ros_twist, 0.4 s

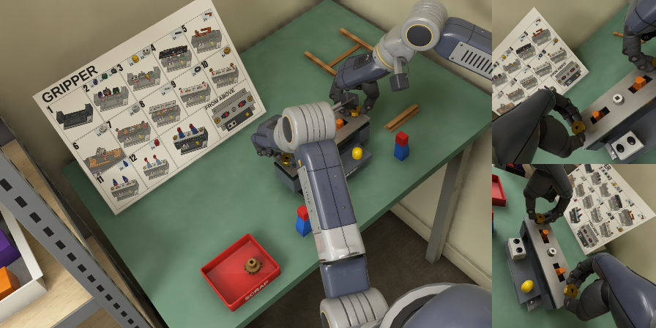R 570 -154 112, -1 0 -100, 79 61 -1, 18, tips 14 30 124, 24 62 125, 7 64 125, -10 40 60, -21 40 54. L 573 27 113, 0 0 -100, -100 8 0, 17, tips 16 -29 124, 24 -62 125, 6 -61 125, -9 -40 60, -21 -39 54. Base. Camera 37 369 940, 55 -26 -79, -60 -79 -16

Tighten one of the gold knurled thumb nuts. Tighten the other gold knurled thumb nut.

right_twist: {linear: {x: 0.001, y: 0.002, z: 0.000}, angular: {x: 0.00, y: -0.01, z: -2.09}}
right_gripper: {position: 0.003}
right_thumb: {thumb_x: 0.002, thumb_y: 0.001, thumb_z: 0.002}
right_index: {index_x: 0.000, index_y: 0.000, index_z: 0.000}
right_middle: {middle_x: 0.000, middle_y: 0.000, middle_z: 0.000}
right_ring: {ring_x: 0.000, ring_y: 0.002, ring_z: -0.004}
right_little: {little_x: -0.001, little_y: 0.002, little_z: -0.005}
left_twist: {linear: {x: 0.000, y: 0.001, z: -0.001}, angular: {x: 0.00, y: -0.01, z: -2.11}}
left_gripper: {position: 0.002}
left_thumb: {thumb_x: 0.000, thumb_y: 0.000, thumb_z: 0.000}
left_index: {index_x: 0.000, index_y: 0.000, index_z: 0.000}
left_middle: {middle_x: 0.000, middle_y: 0.000, middle_z: 0.000}
left_ring: {ring_x: -0.002, ring_y: -0.002, ring_z: -0.002}
left_little: {little_x: 0.000, little_y: -0.001, little_z: -0.003}
cmd_vel: {linear: {x: 0.000, y: 0.000}, angular: {z: 0.000}}
